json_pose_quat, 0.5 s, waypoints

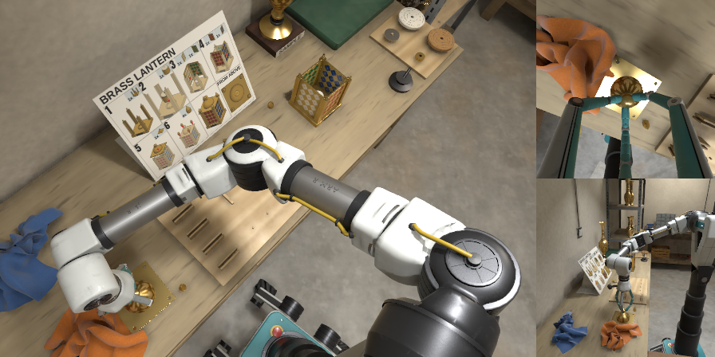R 465 118 850, 0 0 -100, -19 -98 0, 19, tips 0 -14 199, 17 10 199, -13 7 199. Base. Camera 231 21 1808, 16 -34 -93, -80 -60 9
{"arm": {"position": [0.465, 0.118, 0.850], "rotation": [0.002, 0.996, -0.095, -0.002], "gripper": 0.019, "thumb": [0.000, -0.014, 0.199], "index": [0.017, 0.010, 0.199], "middle": [-0.013, 0.007, 0.199]}, "base": [0.000, 0.000, 0.000]}

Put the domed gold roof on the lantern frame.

{"arm": {"position": [0.498, 0.109, 0.861], "rotation": [0.001, 0.999, -0.036, -0.003], "gripper": 0.022, "thumb": [0.000, 0.011, 0.188], "index": [-0.017, -0.011, 0.183], "middle": [0.020, -0.011, 0.183]}}
